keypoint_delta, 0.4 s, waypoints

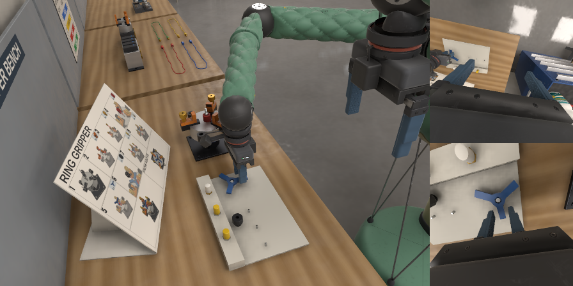R 7 649 691, 0 100 0, -28 0 96, 30. L 216 311 418, 0 100 0, 24 0 -97, 110. Camera 686, -6 61 79, 99 10 0

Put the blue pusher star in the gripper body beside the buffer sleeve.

R500511500499499500499499500 L500500500501500500501500500
